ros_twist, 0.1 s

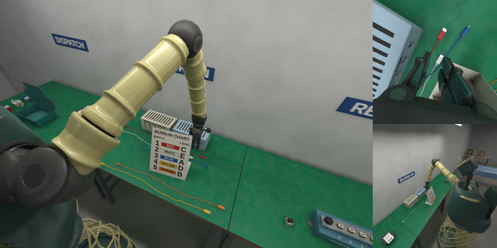R 633 -563 120, 0 0 -100, -100 9 0, 27. Base. Camera -126 -536 945, 76 4 -65, 10 -99 5

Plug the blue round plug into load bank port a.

twist: {linear: {x: -0.102, y: -0.159, z: -0.062}, angular: {x: -0.01, y: -0.03, z: -0.54}}
gripper: {position: 0.025}
cmd_vel: {linear: {x: 0.000, y: 0.000}, angular: {z: 0.00}}
